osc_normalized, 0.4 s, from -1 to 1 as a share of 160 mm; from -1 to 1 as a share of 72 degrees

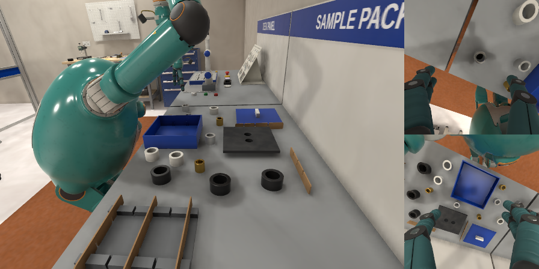R 292 -134 1177, 0 0 -100, -4 100 0, 114, tips 0 -67 146, 12 65 147, -12 65 147. L 389 206 989, 0 0 -100, 0 -100 0, 126, tips 0 75 145, 12 -74 147, -12 -74 147. Base. Camera 160 -936 1247, 26 86 -43, 95 -31 -5

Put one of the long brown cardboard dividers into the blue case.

[0.338, -0.436, -0.280, 0.012, 0.014, 0.161, -0.37, 0.000, 0.049, -0.002, 0.000, -0.092, -0.002, 0.000, -0.092, -0.002, 0.000, 0.000, 0.000, 0.000, 0.000, 0.000, -1.00, 0.000, 0.000, 0.000, 0.000, 0.000, 0.000, 0.000, 0.000, 0.000, 0.000, 0.000, 0.000]
